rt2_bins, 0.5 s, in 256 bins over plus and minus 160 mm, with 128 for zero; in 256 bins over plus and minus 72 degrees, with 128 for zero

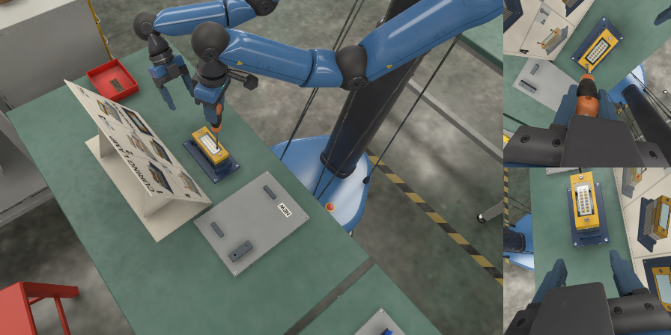R 512 -296 952, 0 57 -82, 100 0 0, 68. L 526 -110 1093, 0 1 -100, -88 -47 -1, 31. Base. Camera 844 347 1824, -35 -34 -88, -76 65 5

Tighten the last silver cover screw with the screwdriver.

0 128 128 128 128 128 128 71 127 117 132 127 127 164 254 128 128 128
